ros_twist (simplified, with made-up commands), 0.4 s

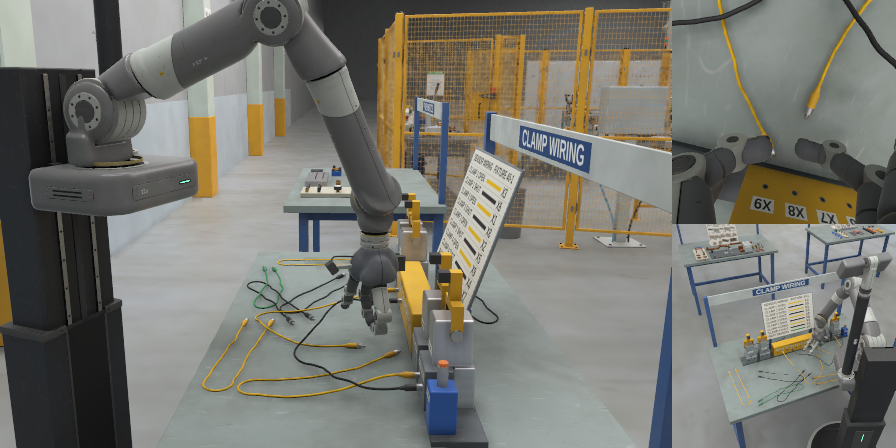R 541 201 911, 0 0 -100, -58 82 0, 21, tips 0 -24 158, 30 122 159, 0 21 160, -30 125 157. Base. Camera 933 -948 1409, -37 90 -22, 92 38 0

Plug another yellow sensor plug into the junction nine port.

twist: {linear: {x: 0.056, y: -0.017, z: 0.015}, angular: {x: 0.00, y: 0.00, z: 0.24}}
gripper: {position: 0.021}
thumb: {thumb_x: 0.000, thumb_y: 0.000, thumb_z: 0.000}
index: {index_x: 0.000, index_y: 0.000, index_z: 0.000}
middle: {middle_x: 0.000, middle_y: 0.000, middle_z: 0.000}
ring: {ring_x: 0.000, ring_y: 0.000, ring_z: 0.000}
cmd_vel: {linear: {x: 0.000, y: 0.000}, angular: {z: 0.000}}
